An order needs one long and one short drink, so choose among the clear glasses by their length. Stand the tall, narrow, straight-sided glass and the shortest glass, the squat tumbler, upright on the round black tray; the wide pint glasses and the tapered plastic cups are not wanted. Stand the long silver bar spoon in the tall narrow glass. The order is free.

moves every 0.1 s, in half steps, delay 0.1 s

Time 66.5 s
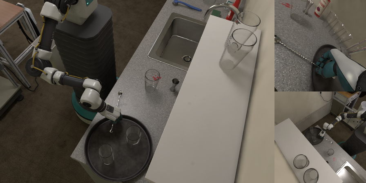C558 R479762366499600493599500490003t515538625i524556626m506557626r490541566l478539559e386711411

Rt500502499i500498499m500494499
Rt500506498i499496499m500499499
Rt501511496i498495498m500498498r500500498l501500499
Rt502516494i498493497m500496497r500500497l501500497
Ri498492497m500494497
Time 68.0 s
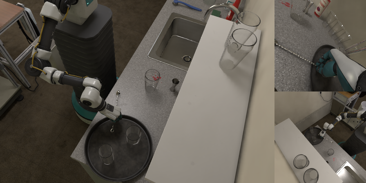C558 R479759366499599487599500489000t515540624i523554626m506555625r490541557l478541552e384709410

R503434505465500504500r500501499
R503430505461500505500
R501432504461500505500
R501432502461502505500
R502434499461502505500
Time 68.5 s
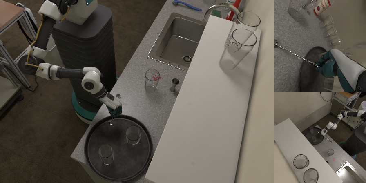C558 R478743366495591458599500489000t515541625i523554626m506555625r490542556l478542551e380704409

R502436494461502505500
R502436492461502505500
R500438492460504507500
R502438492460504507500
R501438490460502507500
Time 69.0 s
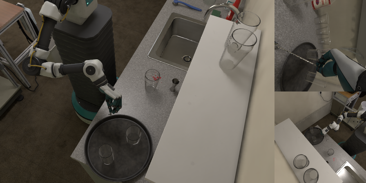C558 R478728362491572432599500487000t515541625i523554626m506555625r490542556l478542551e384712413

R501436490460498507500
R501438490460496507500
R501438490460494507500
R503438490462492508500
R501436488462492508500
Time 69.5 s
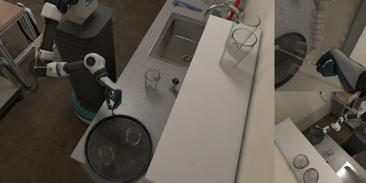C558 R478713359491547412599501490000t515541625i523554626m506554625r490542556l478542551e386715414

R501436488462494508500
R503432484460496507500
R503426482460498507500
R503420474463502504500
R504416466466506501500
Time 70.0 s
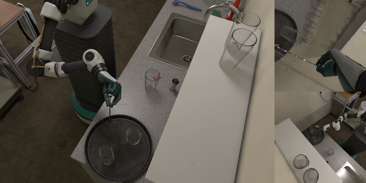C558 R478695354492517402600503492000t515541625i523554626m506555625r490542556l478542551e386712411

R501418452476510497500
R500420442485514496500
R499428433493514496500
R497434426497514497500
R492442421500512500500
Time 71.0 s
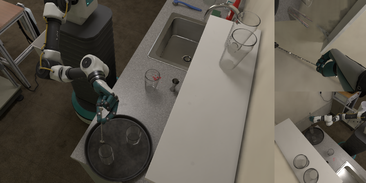C558 R474670321475509404597500475000t515541625i523554626m506555625r490542556l478542551e403704403

R491502458507504498500
R491502466507502498500
R495500480504502499500
R496498493
hold
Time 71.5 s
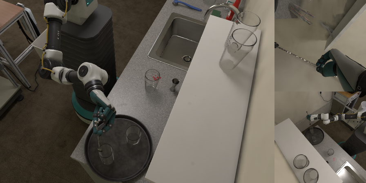C558 R473672313473514405596500473000t515541625i523554626m506554625r490542556l478542551e406703402

hold
hold
hold
hold
R501504502506500493500
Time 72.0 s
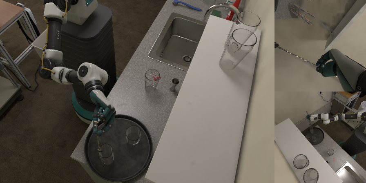C558 R473672313473514405596500473000t515541625i523554626m506555625r490542556l478542551e406703402

R502516501512502487500
R501534498515502486500
R499552498516502488500
R497564495513500491500
R496570493510500495500
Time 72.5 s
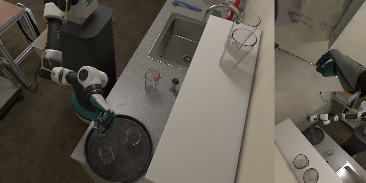C558 R473682312474527407596495471000t515541625i523554626m506555625r490542556l478542551e404704402

R496570493507500496500
R498570493509500498500
R498570493509500496500
R498568493511500497500
R496564493509500496500
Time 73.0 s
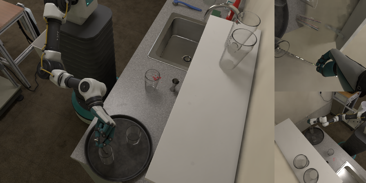C558 R472700309475534410596494471000t515541625i523554626m506554625r490542556l478542551e402708405

R496556493509500496500
R498550493509500498500
R497542495509500498500
R499532498507500498500
R498524499i499492497m499494497r499501499
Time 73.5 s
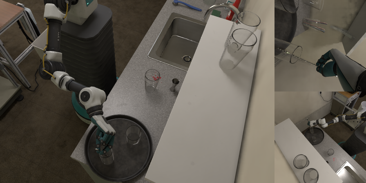C558 R471712307475541412595495470000t515541625i523554626m506554625r490542556l478542551e403711407

R500512500
R499504502
hold
hold
hold
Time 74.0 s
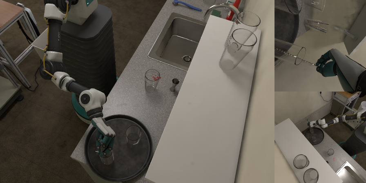C558 R471715307475542413595495470000t515541625i524554626m506555625r490543556l478542551e403711408

hold
hold
R499494504
hold
Rm500496498
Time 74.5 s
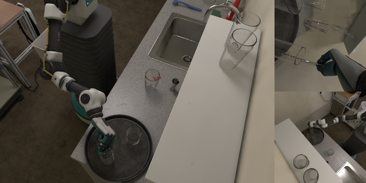C558 R471714307475542413595495470000t515546623i524552625m506552624r490543556l478542551e402711407

hold
hold
hold
R499500502
R499504502
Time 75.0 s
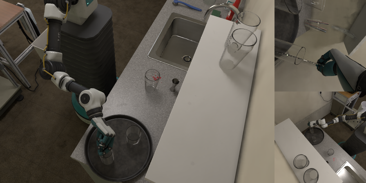C558 R471714307475542413595495470000t515546623i524552625m506552624r490543556l478542551e402711407

R499506502
R501506504
R501506504
R499508504
R499508502
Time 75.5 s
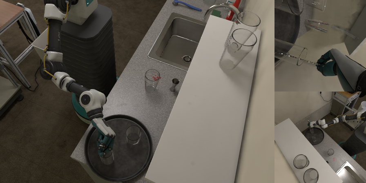C558 R471717307475542413595495470000t515546623i524552625m506552624r490543556l478542551e403712408

R499506502
R501506502
R499504504
R499502504
hold
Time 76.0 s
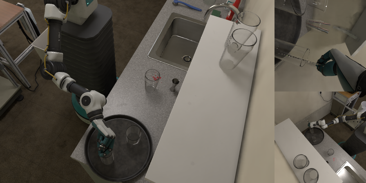C558 R471719307475542413595495470000t515546623i524552625m506552624r490543556l478542551e403713409

hold
Rt501508497i498496498m500498499r500500501l500500501
Rt500496499i500504499m500505500r500499504l501499503
Rt500484501i500514501m501514501r500498508l501498506
Rt500480501i501514500m501515501r500499505l501498507
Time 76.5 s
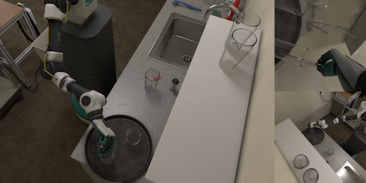C558 R471719307475542413595495470001t515541623i524557625m506558624r490541560l478540554e403713409

Ri500512500
Rr500500502l500499503
hold
Rr500500502
R502494509502500499500t500492500i500507500m500508500r500500502
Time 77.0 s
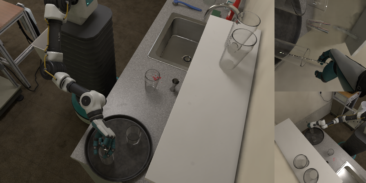C558 R471719307475542413595495470028t515525624i524569625m507568625r490541564l478539559e403713409

R505488518507500498500
R509482534514500496500t500488500i500511500m500511500r500499501
R513476548518500495500t500487500i500513500m500513500
R518470561523500494500i500510500m500509500
R522464569525500493500t500484500i500515500m500515500
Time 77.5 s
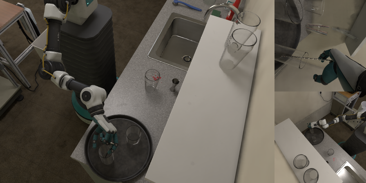C558 R474716315477552418595495470061t515509624i524585625m507585625r490540566l478539559e401711408

R521462571525500493500t500493500i500507500m500507500
R519464564523500494500t500485500i500514500m500515500
R516470553518500495500t500493500i500506500m499507500
R513474541516500496500t500489499i500508500m499512500
R508482529511500497500i500506499
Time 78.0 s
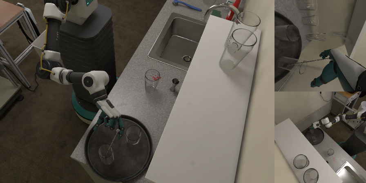C558 R478710329480566428595496469093t515493624i524601625m506601625r490540566l478539559e400708406

Rm500505500
hold
hold
hold
hold
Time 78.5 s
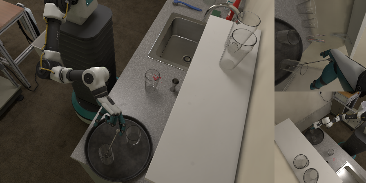C558 R478709331480568430595496469096t515488623i524606624m506606625r490540566l478539559e401708405

hold
R501496504
hold
hold
hold
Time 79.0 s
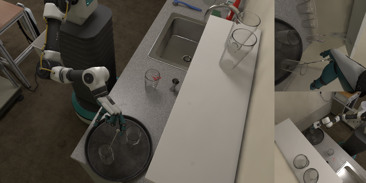C558 R478709331480568430595496469096t515488623i524606624m506606625r490540566l478539559e401708405

hold
hold
hold
hold
hold
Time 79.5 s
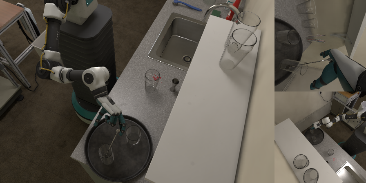C558 R478709331480568430595496469096t515488623i524606624m506606625r490540566l478539559e401708405

hold
hold
hold
hold
hold
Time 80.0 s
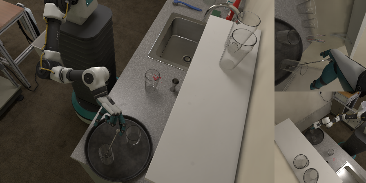C558 R478709331480568430595496469096t515488623i524606624m506606625r490540566l478539559e401708405

hold
hold
hold
hold
hold
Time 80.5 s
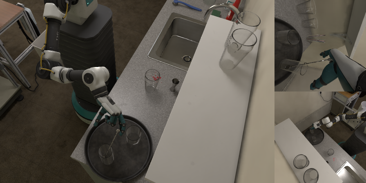C558 R478709331480568430595496469096t515488623i524606624m506606625r490540566l478539559e401708405

hold
hold
hold
hold
hold
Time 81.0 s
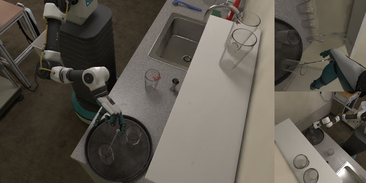C558 R478709331480568430595496469096t515488623i524606624m506606625r490540566l478539559e401708405

hold
hold
hold
hold
hold
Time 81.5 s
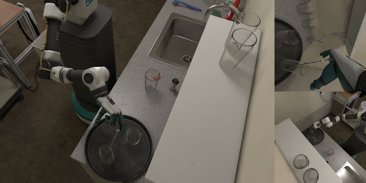C558 R478709331480568430595496469096t515488623i524606624m506606625r490540566l478539559e401708405

hold
hold
hold
hold
hold
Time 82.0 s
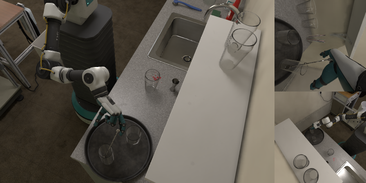C558 R478709331480568430595496469096t515488623i524606624m506606625r490540566l478539559e401708405

hold
hold
hold
hold
hold
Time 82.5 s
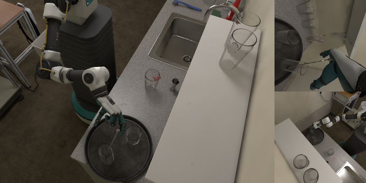C558 R478709331480568430595496469096t515488623i524606624m506606625r490540566l478539559e401708405

hold
hold
hold
hold
hold
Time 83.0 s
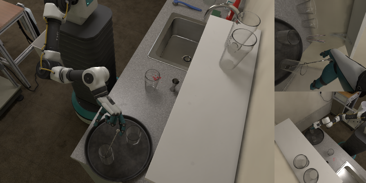C558 R478709331480568430595496469096t515488623i524606624m506606625r490540566l478539559e401708405

hold
hold
hold
hold
hold
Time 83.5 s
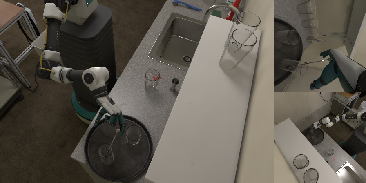C558 R478709331480568430595496469096t515488623i524606624m506606625r490540566l478539559e401708405

hold
hold
hold
hold
hold
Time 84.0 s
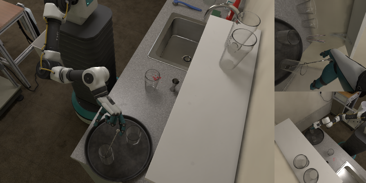C558 R478709331480568430595496469096t515488623i524606624m506606625r490540566l478539559e401708405

hold
hold
hold
hold
hold
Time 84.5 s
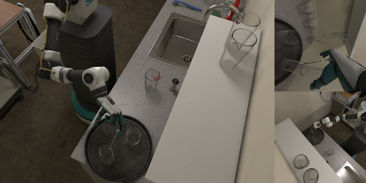C558 R478709331480568430595496469096t515488623i524606624m506606625r490540566l478539559e401708405

hold
hold
hold
hold
hold
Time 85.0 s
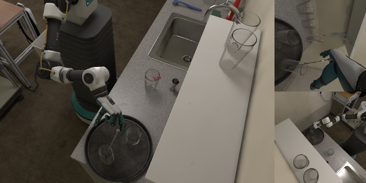C558 R478709331480568430595496469096t515488623i524606624m506606625r490540566l478539559e401708405

hold
hold
R503488518
R506478537
R512466560
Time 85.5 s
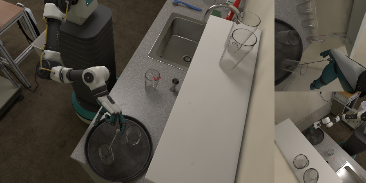C558 R478707334480568429595496469096t515488623i524606624m506606625r490540566l478539559e401708405

R514460573
R514458575
R513462570
R510468557
R510474545
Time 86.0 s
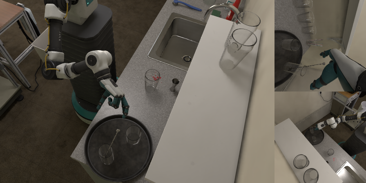C558 R481699350480568429595496470096t515488623i524606624m506606625r490540566l478539559e407713408

R505484526
hold
hold
hold
hold
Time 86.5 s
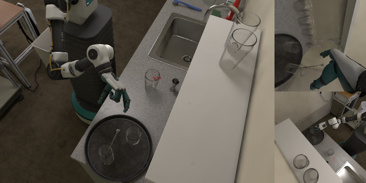C558 R481698352480568429595496469096t515488623i524606624m506606625r490540566l478539559e410714410

hold
R503496505
hold
R503498503
hold
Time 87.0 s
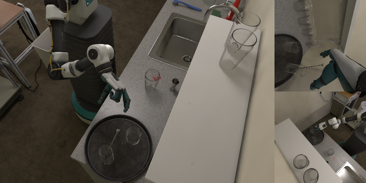C558 R482698353480568430595496469096t515488623i524606624m506606625r490540566l478539559e411715410

hold
hold
hold
hold
hold
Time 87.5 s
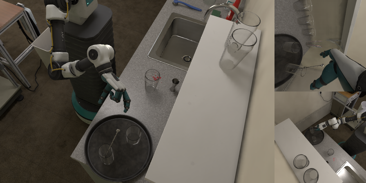C558 R482698353480568430595496469096t515488623i524606624m506606625r490540566l478539559e411715410

hold
hold
hold
hold
hold
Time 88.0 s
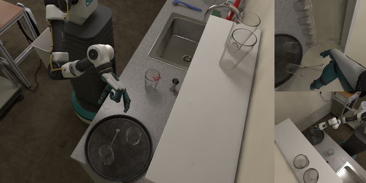C558 R482698352480568430595496469096t515488623i524606624m506606625r490540566l478539559e411715410

hold
hold
hold
hold
hold
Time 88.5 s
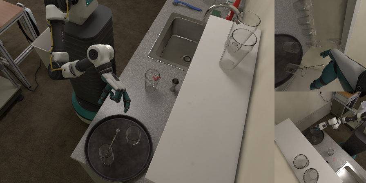C558 R482698352480568430595496469096t515488623i524606624m506606625r490540566l478539559e411715410

done
